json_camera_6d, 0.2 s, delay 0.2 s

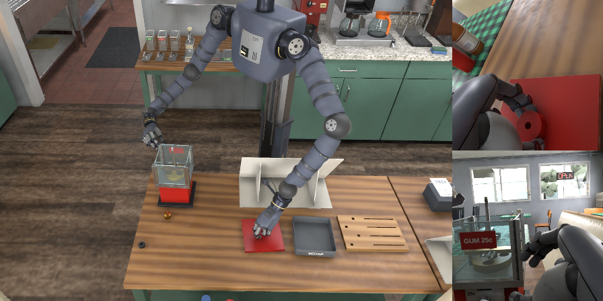R -302 -21 1614, 56 82 -13, -35 10 -93, 41, tips 15 19 124, 24 75 125, 6 75 125, -10 40 66, -21 39 60. L 150 335 1440, -1 76 65, 76 -42 50, 31, tips 15 -23 124, 24 -69 126, 6 -70 126, -10 -41 64, -21 -40 58. Base. Camera 2000, 1 -76 -65
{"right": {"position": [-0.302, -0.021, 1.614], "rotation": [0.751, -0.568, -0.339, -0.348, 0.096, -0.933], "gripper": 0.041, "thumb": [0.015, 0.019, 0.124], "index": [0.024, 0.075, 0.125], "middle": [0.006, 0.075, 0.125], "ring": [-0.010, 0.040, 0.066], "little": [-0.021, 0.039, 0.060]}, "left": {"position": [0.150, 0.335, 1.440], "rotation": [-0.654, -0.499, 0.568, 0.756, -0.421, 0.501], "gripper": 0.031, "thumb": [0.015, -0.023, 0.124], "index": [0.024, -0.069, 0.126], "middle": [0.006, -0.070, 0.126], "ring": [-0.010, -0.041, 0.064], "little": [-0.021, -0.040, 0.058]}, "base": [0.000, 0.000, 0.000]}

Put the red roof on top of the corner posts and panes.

{"right": {"position": [-0.302, -0.021, 1.614], "rotation": [0.750, -0.568, -0.338, -0.348, 0.096, -0.933], "gripper": 0.041, "thumb": [0.015, 0.018, 0.124], "index": [0.024, 0.075, 0.125], "middle": [0.006, 0.075, 0.125], "ring": [-0.010, 0.040, 0.066], "little": [-0.021, 0.039, 0.060]}, "left": {"position": [0.149, 0.319, 1.425], "rotation": [-0.654, -0.498, 0.569, 0.756, -0.420, 0.502], "gripper": 0.016, "thumb": [0.018, -0.055, 0.113], "index": [0.022, -0.052, 0.121], "middle": [0.005, -0.054, 0.119], "ring": [-0.010, -0.041, 0.059], "little": [-0.021, -0.040, 0.055]}, "base": [0.000, 0.000, 0.000]}
